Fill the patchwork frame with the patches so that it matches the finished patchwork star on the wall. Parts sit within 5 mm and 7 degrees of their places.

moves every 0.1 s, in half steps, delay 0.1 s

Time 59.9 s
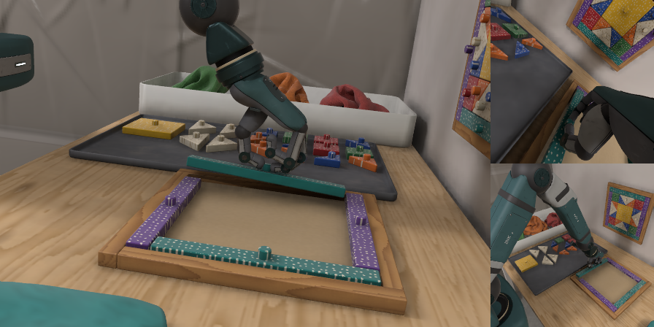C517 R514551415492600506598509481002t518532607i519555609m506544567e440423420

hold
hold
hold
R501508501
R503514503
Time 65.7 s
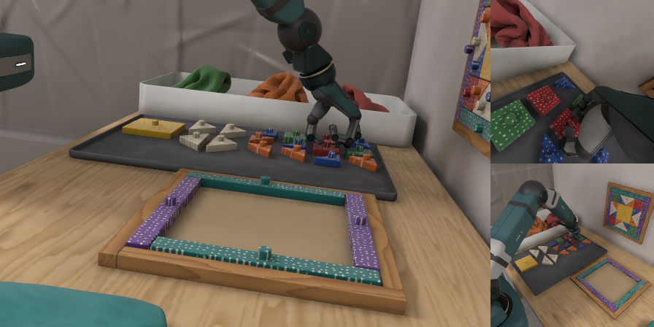C517 R547556481488598513599511507011t517528606i517566608m506543574e458447448

Ri501495500
Ri501495500
Rt500501500i501495500
Rt500502500i500495500
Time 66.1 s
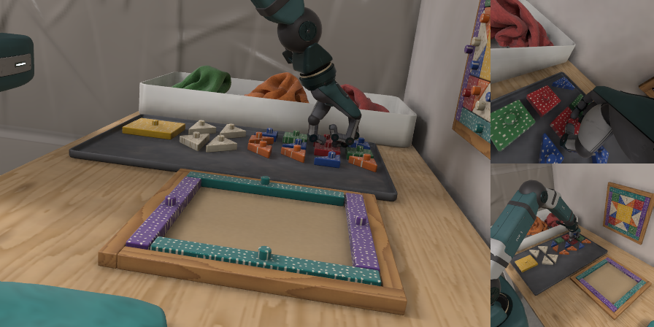C517 R547556481488598513599511507003t518533606i518560608m506543574e458447448

Rt500499499i500499499
Rt500500499i500498498m500500498
Rm500500497
Rt500503499i500498499m500500497
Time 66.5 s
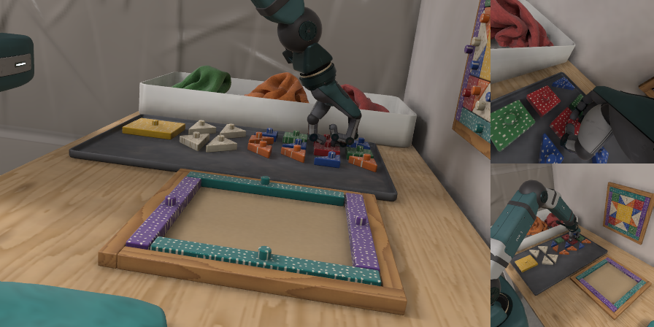C517 R547556481488598513599511507002t517533606i518557608m506543574e458447448

Rm500500497
R499500499m500500497
R499496499
R500490497t500501500
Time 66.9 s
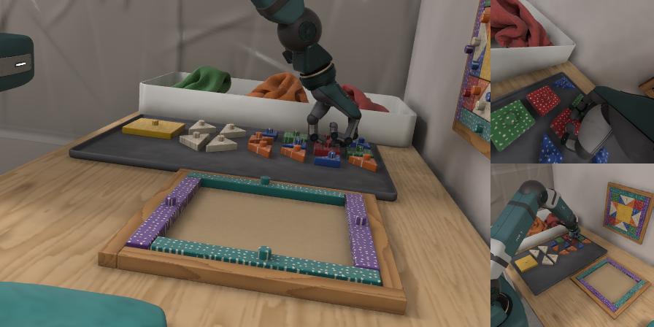C517 R547556481488598513599511507001t517534606i518558608m506543570e458447448

R501478499
R501464499
R501464499i500497499
hold
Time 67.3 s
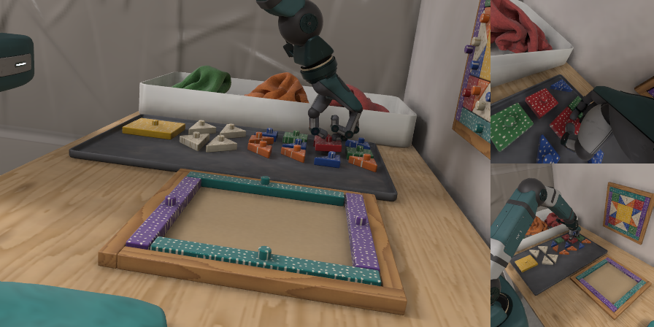C517 R547552481488598513599511507001t517534606i518557608m507543569e457445448

R500496500
hold
hold
R498482490500500500500
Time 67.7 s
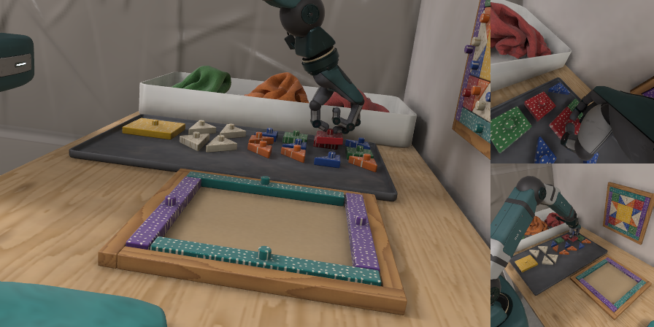C517 R547550481488598513599511507001t517534606i518557608m507543569e456444448

R499466475497500500500
R498464434493500499500
R497476395489500498500t500502499
R492484374489500498500
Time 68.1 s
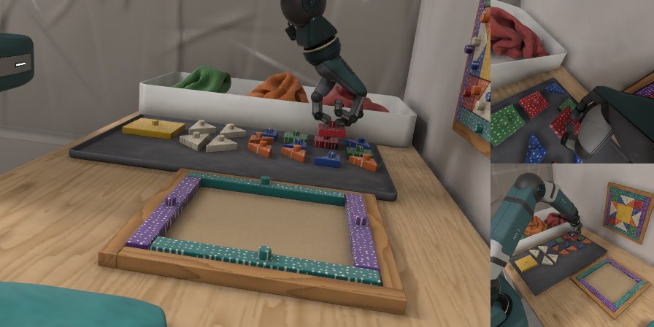C517 R547545477488599512599511507001t517534606i518557608m507543569e454440445

R486486369487500499500
R480492369487500499500
R478496372487500499500
R472500375487500499500
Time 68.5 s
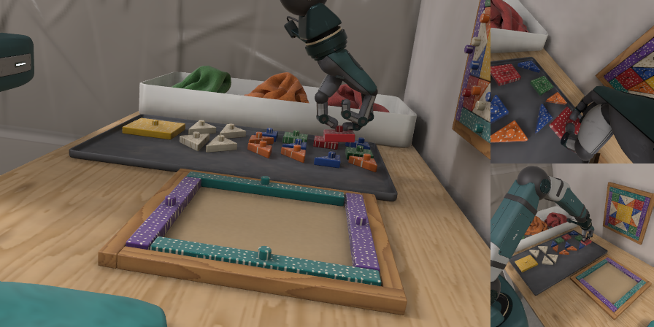C517 R544542449490599503599510506001t517534606i518557608m507543569e451434434

R467502376486500501500
R462506372486500501500
R462510372485500502500
R460518383487500502500
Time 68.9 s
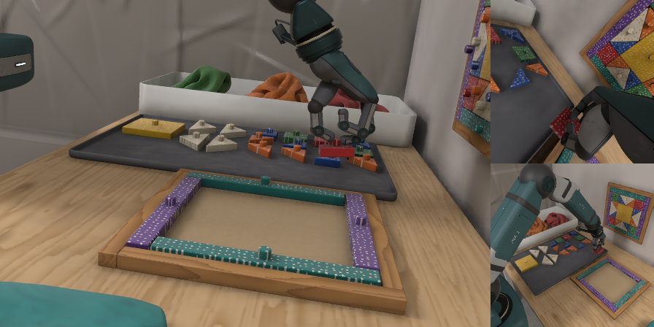C517 R538542423491599493599510505001t517534606i518557608m507543569e448430424

R462528399487500502500
R475542435
R490550469
R498544487499500501500
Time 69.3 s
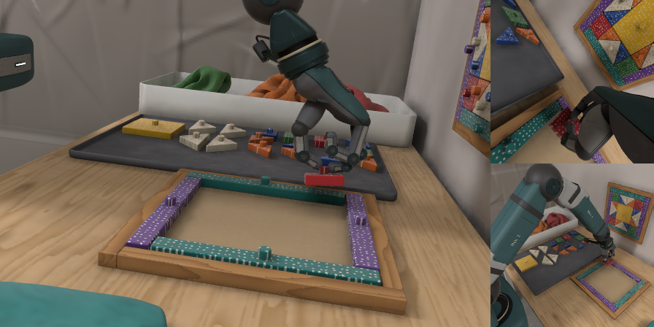C517 R532548403490598486599511504001t517534606i518557608m507543569e447430417

R502528489
R505516491
R510512498
hold
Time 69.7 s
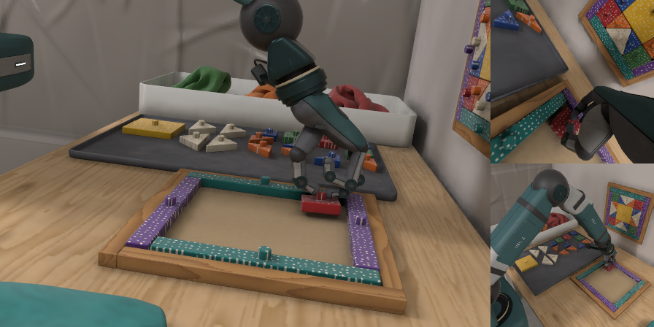C517 R532555401489598485599511504001t517534606i518557608m507543569e451434415

hold
R500502500
hold
hold
R504500501503506500500
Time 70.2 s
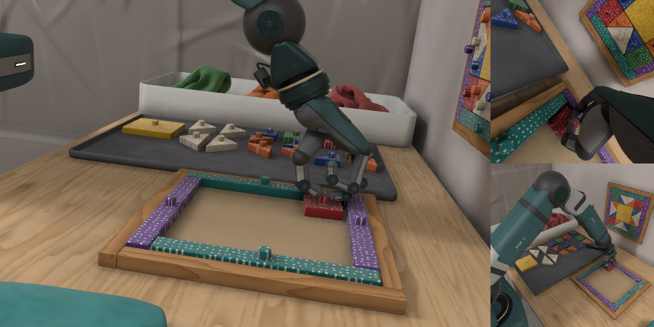C517 R533555402489598485599511504001t517534606i518557608m507543569e451435415

R507500504507512498500
R509500505506510500500
R509500505504506501500
hold
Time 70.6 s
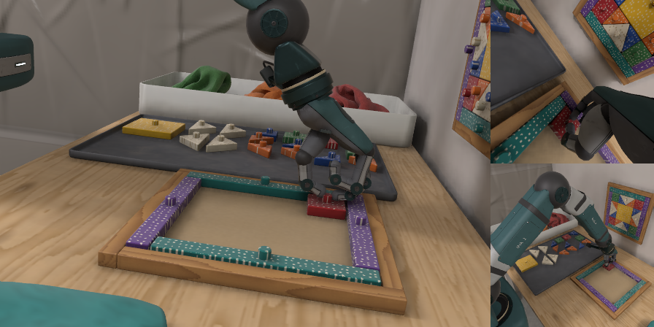C517 R534555402489599489599511499001t517534606i518557608m507543569e452435415

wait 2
Rt500501499i500498499
Rt500500499i500499500
Rt500498500i500502500
Rt500495502i499505500
Rt500493501i499508499m500500501
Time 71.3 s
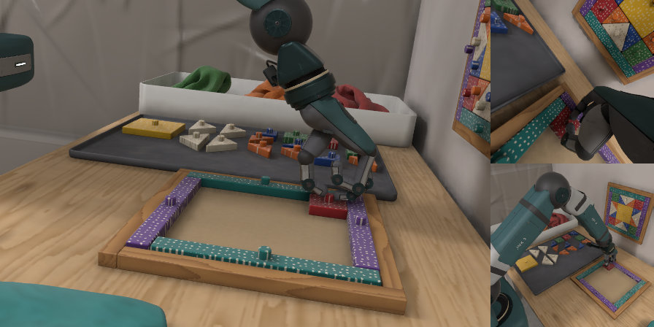C517 R535555403489599490599511498002t517533606i518557608m507543569e452436415

Rt500497500m500500502
Ri500503500m500500504
Rm500500504
Rt500501500
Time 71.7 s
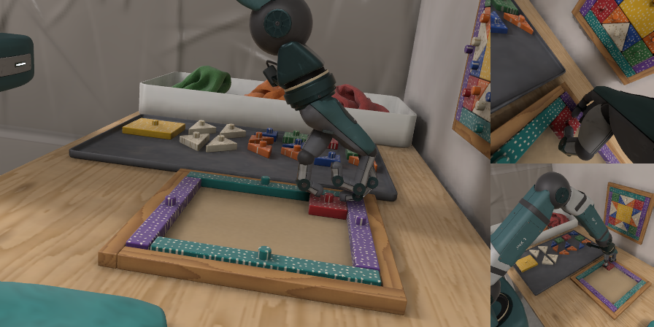C517 R535555403489599490599511498010t517528607i518565608m507543571e452436415

hold
Rm500500501
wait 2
R505476507t500499500
R514454518501500499500
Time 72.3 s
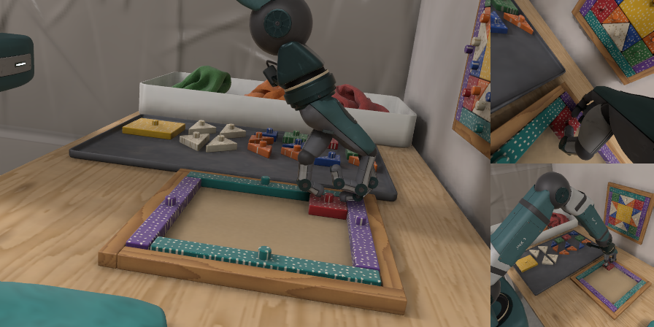C517 R535555403488599490599511498010t517529607i518565608m506543574e452436415

R537456552504498498500
R560476589510498498500
R570490614511498499500
R567490622513498498500
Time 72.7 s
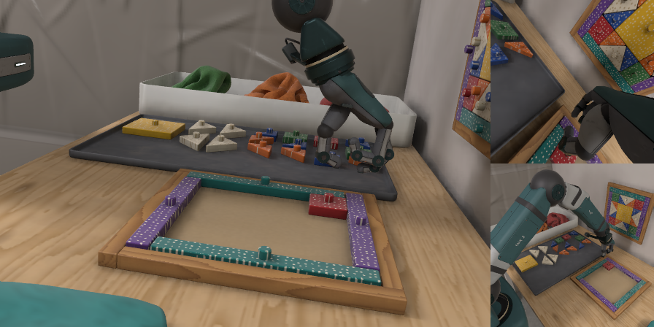C517 R543548416490599495599510499010t517528607i518565608m506543574e452435420

R556492629513498498500
R547498636513498498500
R544506642511496499500
R544512645511496499500
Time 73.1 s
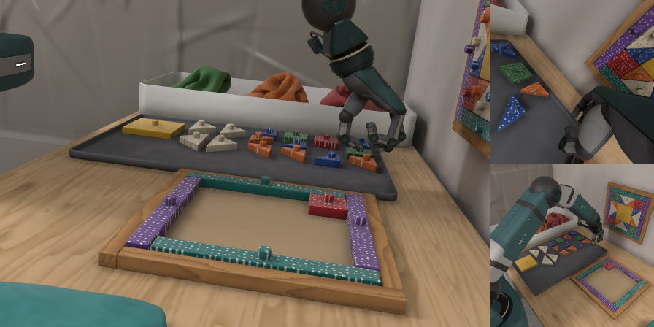C517 R554547443490599503599510502010t517528607i518565608m506543574e457441430

R539516645511498499500
R529518639511498499500
R517520610508498500500
R510520573506498500500
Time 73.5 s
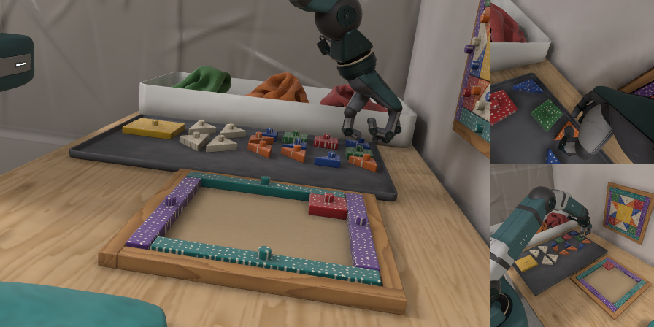C517 R561550471489599510599511505010t517528607i518565608m506543574e462452442

R505512537
R499504516
hold
R500500500
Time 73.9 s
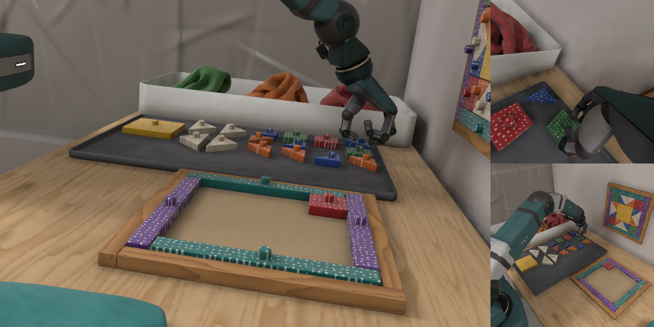C517 R562552478489599512599511506010t517528607i518565608m506543574e464457447

R500502500
R500510500
R499520501
R500522503
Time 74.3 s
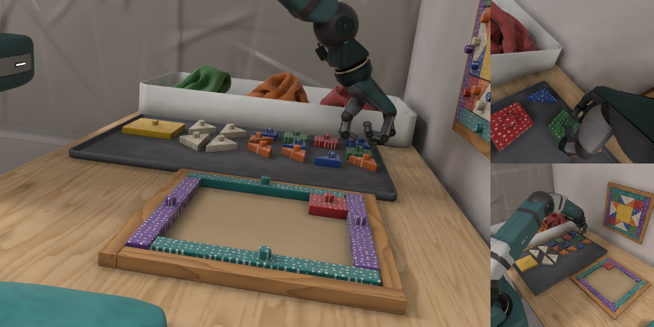C517 R562554479489599512599511506010t517528607i518565608m506543574e464458447

R500518503
R501508501
hold
Ri499501500
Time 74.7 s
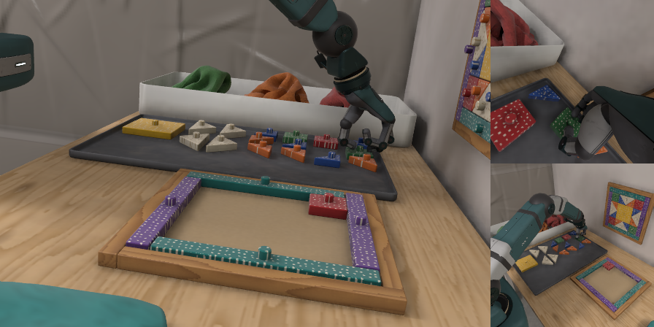C517 R562557479489599512599510506010t517528607i518565608m506543574e465460447

Rt500505500i500495500
Rt501505500
Ri501495500
Ri501495500
Rt500502500i501495500
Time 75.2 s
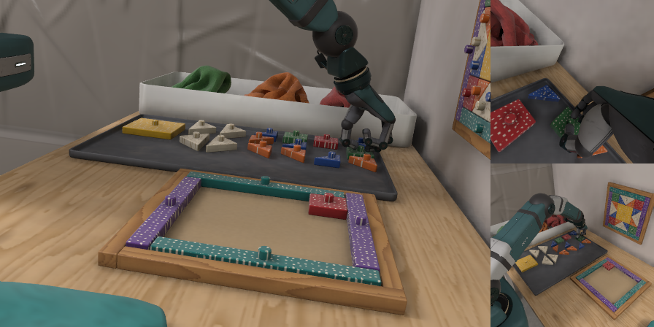C517 R562557479489599512599510506004t517532607i518561608m507543574e465460447

Rt500501500i500497500
Rt500500498i500499498m500500499
Ri500499498m500500497
Rt500502499i500497499
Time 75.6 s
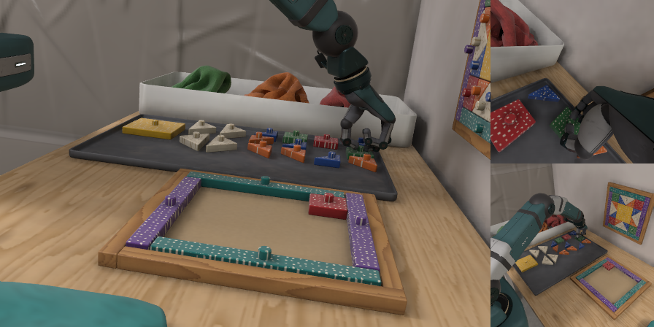C517 R562557479489599512599510506002t518533607i518558608m507543574e465460447

Rm500500497
Rm500500497
hold
R500498500
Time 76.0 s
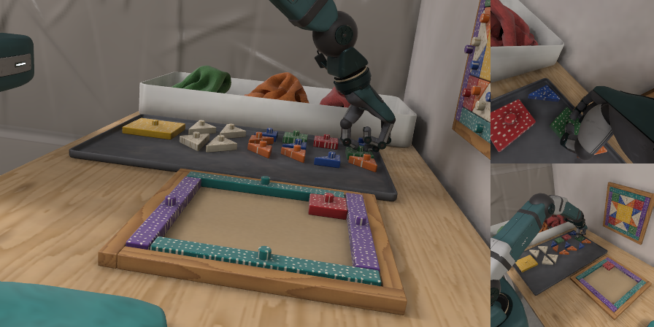C517 R562557479489599512599510506002t518533607i518557608m507543570e465460447

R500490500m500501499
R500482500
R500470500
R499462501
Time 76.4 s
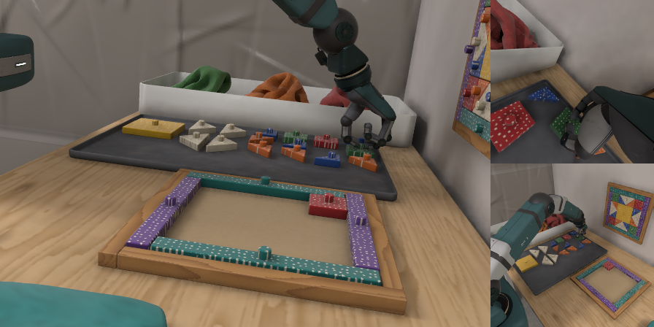C517 R562555479489599512599510506002t518533607i518557609m507544568e464459447

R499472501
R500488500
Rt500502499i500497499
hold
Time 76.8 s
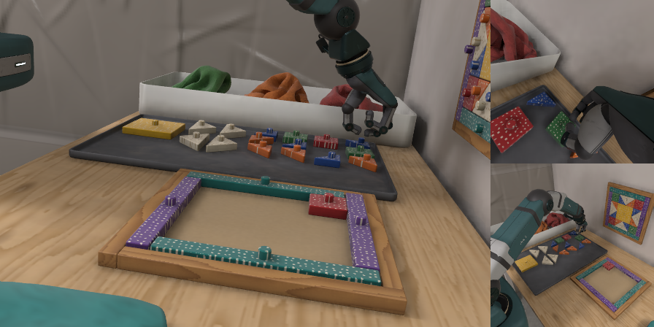C517 R562549479489599512599510506000t518534606i519555608m507544568e463456447

Rt500496500i499508500m500500503
Rt499493501i498512501
hold
Rm500500502
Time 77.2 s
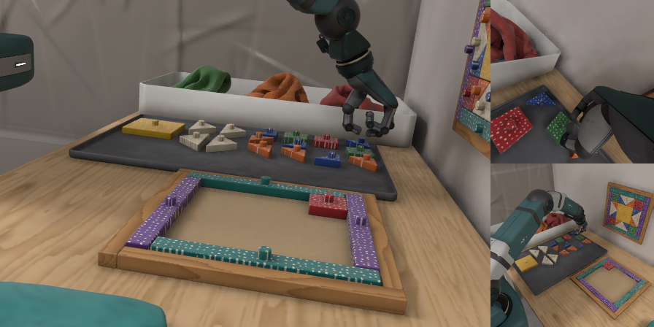C517 R562550479489599512599510506005t518532606i518561608m507544570e463456447

Rm500499504
Rt500499500
hold
hold
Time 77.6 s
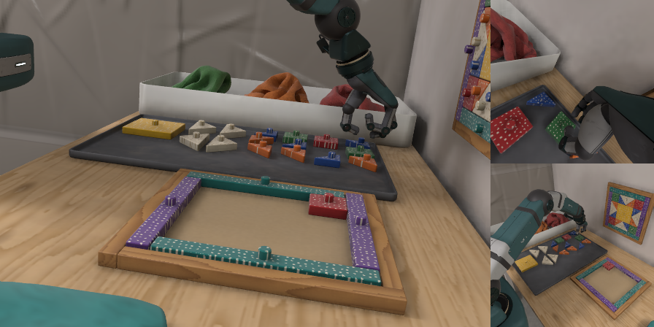C517 R562550479489599512599510506010t517528606i517566608m507543574e463456447

R500506503500498500500
R503512506499496499500
R503512506
R501504501
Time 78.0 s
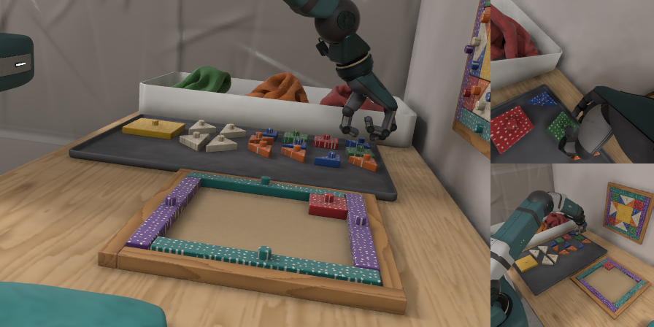C517 R563551480489599511599510508011t517528606i517566608m507543575e463457447

hold
hold
R500514497
R501524496
R501526496
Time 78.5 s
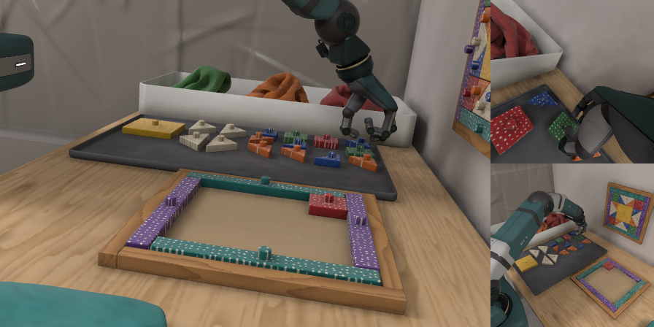C517 R563552480489599511599510508011t517528606i517566608m507543575e464458447

R500518497
hold
R500502500
hold
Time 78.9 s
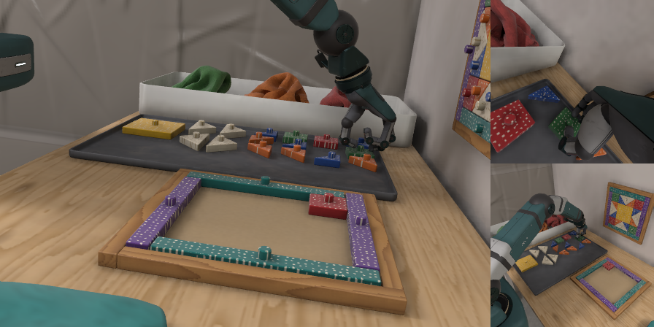C517 R563556479489599511599510508011t517528606i517566608m507543575e465460447

Rt501505500i501494499
hold
Rt500504500i501495500
Ri501495500
Rt500501500i501495500
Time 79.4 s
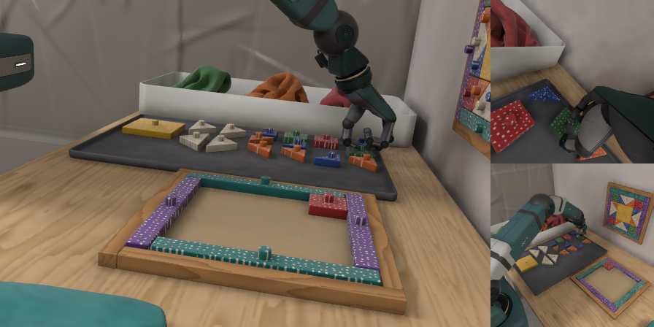C517 R563556479489599511599510508004t518532606i518560608m507543575e465460447

Rt500502500i500495500
Rt500499499i500499499m500501499
Rt500500499m500500497
Rt500503499i500497499
Rm500500497
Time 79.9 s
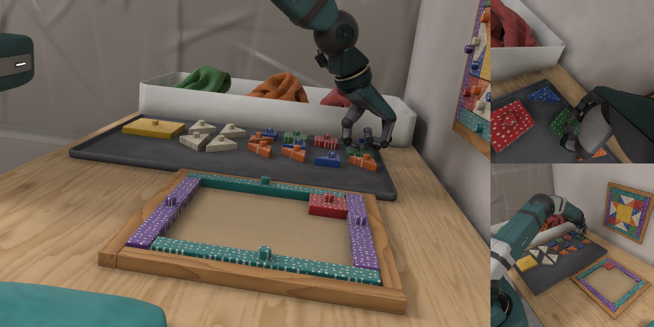C517 R563556479489599511599510508002t517532606i519557608m507544573e465460447

Rm500500497
hold
R499498499m500500498
R499492499
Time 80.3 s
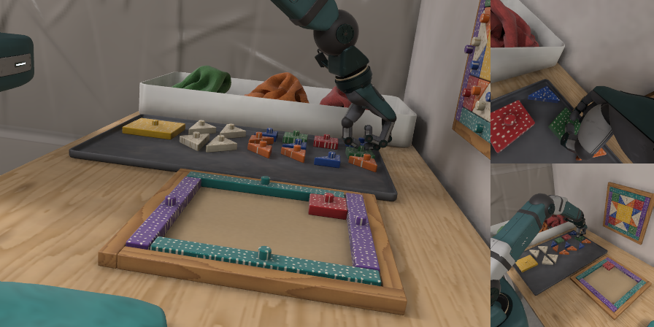C517 R563556479489599511599510508001t517533607i518556609m507543570e465460447

R500480497
R500464500
R500466500
R500480500
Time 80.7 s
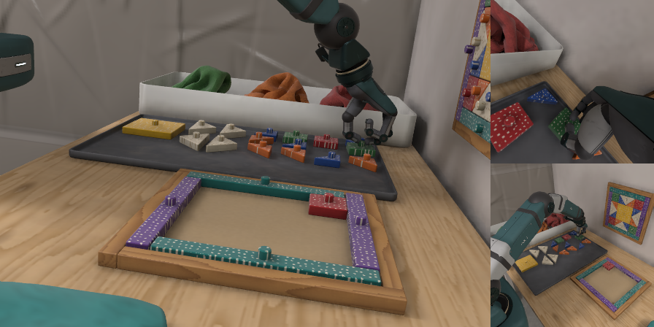C517 R563552479489599511599510508001t517533607i518556609m507543569e464458447

hold
hold
hold
R495480490500500500500
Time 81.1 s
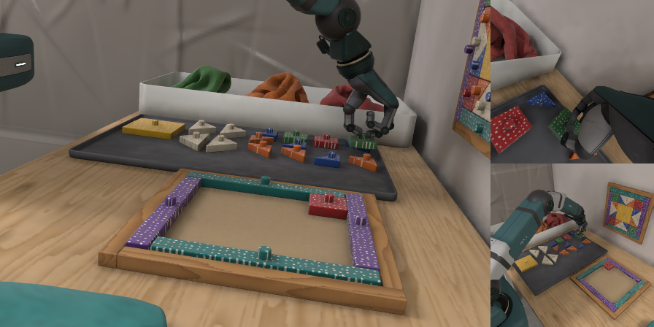C517 R563550479489599511599510508001t517533607i518556609m507543569e463456447

R489462474497500500500
R471460439496500499500
R453474406493502499500
R439482386490502499500
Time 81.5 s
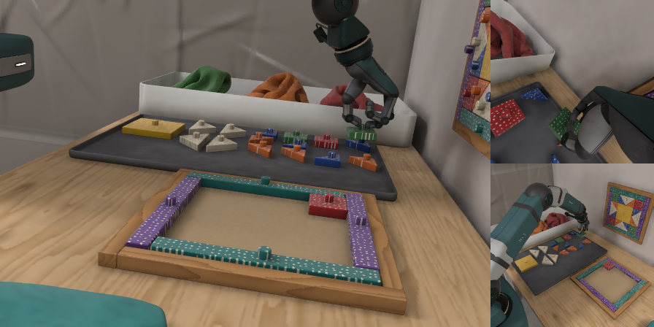C517 R559544470490599509599509507001t517533607i518556609m507543569e460449444

R430484380490502499500
R423486385490502499500
R418490391489502501500
R414494396490500502500
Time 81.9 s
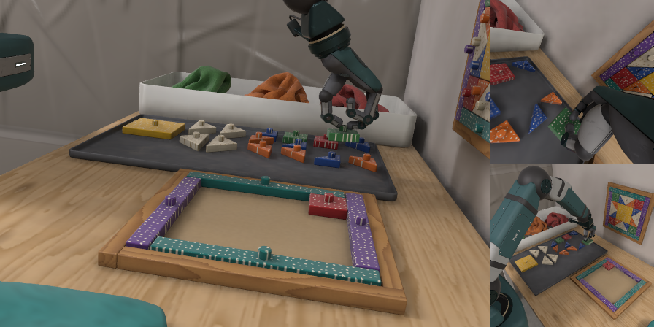C517 R544541447492600503600508505001t517533607i518556609m507543569e451434434

R412498397489500501500
R408504399489502501500
R401510403489502503500
R396512412489502503500
